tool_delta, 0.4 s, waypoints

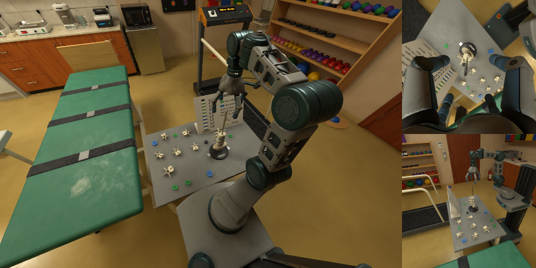R 128 420 505, 0 100 1, -93 0 -37, 118, tips 0 -67 158, 70 0 158, 0 70 158, -68 0 157. Base. Head -22 52. Camera 858, 0 78 62, 100 0 0

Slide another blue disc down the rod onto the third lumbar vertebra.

R550551469500502486466t500519500i482500500m500482500r519500500 B500500500
